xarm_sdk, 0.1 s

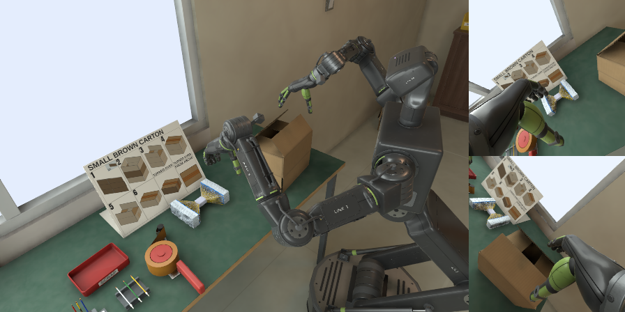R 414 -124 325, 9 0 -100, 100 3 9, 96, tips 15 -12 123, 21 106 124, 4 106 125, -13 107 122, -28 104 102. L 537 259 289, -2 -9 -100, -92 39 -1, 90, tips 15 13 122, 21 -90 126, 4 -93 125, -12 -93 122, -28 -86 109. Base. Camera 121 1020 942, 36 -73 -58, -91 -41 -6
right.set_servo_cartesian([413.8, -123.6, 325.0, 174.9, 0.1, 91.5])
right.set_gripper_position(850)
right.move_thumb(15.4, -12.2, 122.9)
right.move_index(20.6, 106.3, 123.9)
right.move_middle(4.0, 106.5, 125.5)
right.move_ring(-12.6, 106.7, 121.7)
right.move_little(-28.4, 104.3, 102.3)
left.set_servo_cartesian([536.6, 259.2, 289.3, -179.2, -5.5, -112.9])
left.set_gripper_position(795)
left.move_thumb(15.2, 13.1, 122.3)
left.move_index(20.8, -90.1, 125.6)
left.move_middle(4.0, -93.3, 125.1)
left.move_ring(-12.5, -92.7, 121.6)
left.move_little(-27.5, -86.2, 109.3)
base.move(0.0, 0.0, 0.0)

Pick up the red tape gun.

right.set_servo_cartesian([413.8, -123.4, 325.0, 174.9, 0.1, 91.5])
right.move_thumb(15.6, -11.6, 122.9)
right.move_index(20.7, 106.5, 124.3)
right.move_middle(4.0, 106.3, 125.5)
right.move_ring(-12.7, 107.3, 121.9)
right.move_little(-28.3, 104.5, 102.3)
left.set_servo_cartesian([547.0, 305.9, 285.0, -179.3, -5.5, -97.4])
left.set_gripper_position(631)
left.move_thumb(15.2, 3.1, 124.3)
left.move_index(20.8, -80.1, 125.6)
left.move_middle(4.0, -81.3, 125.1)
left.move_ring(-12.5, -80.7, 121.6)
left.move_little(-27.7, -83.9, 108.8)
base.move(0.0, 0.1, 0.0)
